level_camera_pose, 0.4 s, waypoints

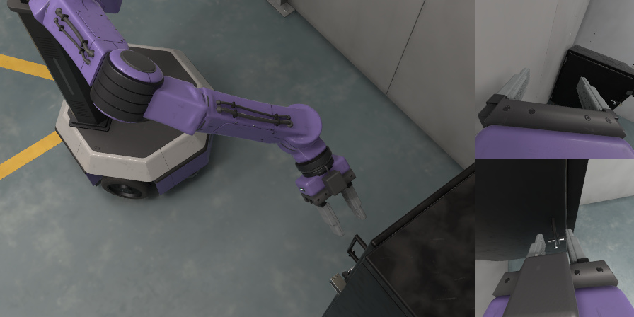R 193 1119 366, 48 60 -64, -80 0 -60, 44. L 262 893 1233, 84 7 -53, -53 -9 -84, 94. Camera 1959, -1 91 41, 100 2 0
R548780342548560436420500440044 L566723558584507447447491416094

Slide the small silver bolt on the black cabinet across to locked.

R548805348548560436420500440044
